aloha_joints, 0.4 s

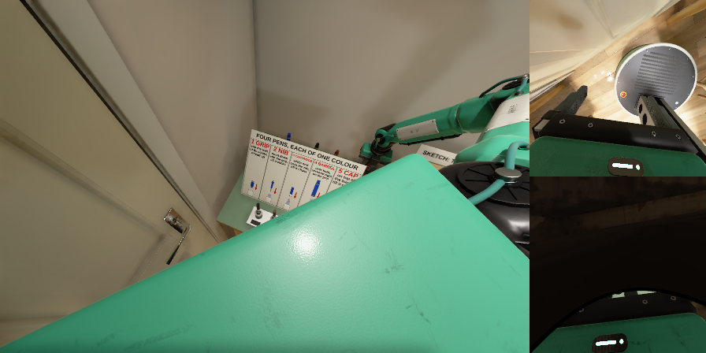R joints 60 73 -119 74 -81 32 -134, 380 -655 866, 0 0 -100, -74 -67 0, 17. L joints -36 24 -19 95 8 -53 25, 130 289 706, 0 0 -100, 0 -100 0, 110. Torso joints 901. Base. Head -26 60. Camera 112 -31 1675, 45 -22 -87, -43 -90 0
[-0.626, 0.419, -0.340, 1.654, 0.144, -0.925, 0.434, 1.00, 1.045, 1.280, -2.073, 1.299, -1.410, 0.560, -2.334, 0.16, 0.901, 0.000, 0.000, 0.000, -0.450, 1.050]

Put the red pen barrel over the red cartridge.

[-0.627, 0.419, -0.340, 1.654, 0.144, -0.925, 0.434, 1.00, 1.113, 1.359, -2.058, 1.393, -1.486, 0.631, -2.290, 0.00, 0.901, 0.000, 0.000, 0.000, -0.450, 1.050]
